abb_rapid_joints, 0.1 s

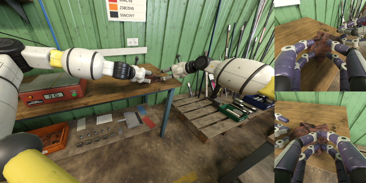R joints 100 12 -92 61 -67 35 -108, 1014 154 925, 44 75 -50, 86 -51 0, 0, tips 29 -7 235, 29 11 236, -29 12 236, -29 -12 236. L joints 124 48 -118 118 -141 57 -2, 896 297 934, 90 -7 -43, -7 -100 0, 46, tips 29 36 235, 29 -36 234, -29 -36 234, -29 36 234. Torso joints 374. Camera 169 36 1259, 78 34 -53, 40 -91 0
T_ROB_R: MoveAbsJ [100.1,12.4,-92.0,61.4,-67.0,34.7,-108.5], vmax, fine, tool0;
T_ROB_R: g_MoveTo 0.0;
T_ROB_R: Set_thumb [29.5,-7.2,235.4];
T_ROB_R: Set_index [29.5,11.4,236.1];
T_ROB_R: Set_middle [-29.5,12.4,235.6];
T_ROB_R: Set_ring [-29.5,-12.2,236.0];
T_ROB_L: MoveAbsJ [123.7,48.3,-117.8,117.9,-140.9,56.6,-2.2], vmax, fine, tool0;
T_ROB_L: g_MoveTo 45.8;
T_ROB_L: Set_thumb [29.4,35.8,234.8];
T_ROB_L: Set_index [29.5,-35.6,234.5];
T_ROB_L: Set_middle [-29.5,-35.6,234.4];
T_ROB_L: Set_ring [-29.5,35.8,234.4];
Set_torso [374.3];

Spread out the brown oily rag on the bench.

T_ROB_R: MoveAbsJ [100.1,12.4,-91.9,61.4,-67.0,34.7,-108.6], vmax, fine, tool0;
T_ROB_R: Set_thumb [29.5,20.3,220.8];
T_ROB_R: Set_index [29.5,-29.4,213.5];
T_ROB_R: Set_middle [-29.5,-26.1,214.2];
T_ROB_R: Set_ring [-29.5,27.7,214.3];
T_ROB_L: MoveAbsJ [121.0,48.8,-118.4,117.1,-146.9,54.7,0.8], vmax, fine, tool0;
T_ROB_L: g_MoveTo 46.2;
T_ROB_L: Set_thumb [29.4,35.3,234.1];
T_ROB_L: Set_index [29.5,-35.8,234.5];
T_ROB_L: Set_middle [-29.5,-35.9,234.5];
T_ROB_L: Set_ring [-29.5,36.1,234.5];
